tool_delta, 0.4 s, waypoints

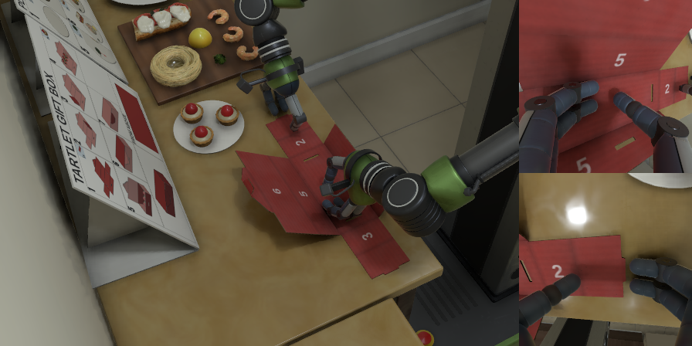R -11 1007 926, 7 99 -14, -42 16 89, 48, tips 0 -34 129, 12 32 131, -12 32 131. L 64 987 729, -42 83 36, -23 -48 85, 16, tips 0 17 145, 12 -16 147, -12 -16 146. Base. Camera 1014, -5 78 62, 100 7 0

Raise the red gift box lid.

R503491506500499499499t500500500i500500500m500500500 L493496507500499500515t500500500i500500500m500471505 B500500500
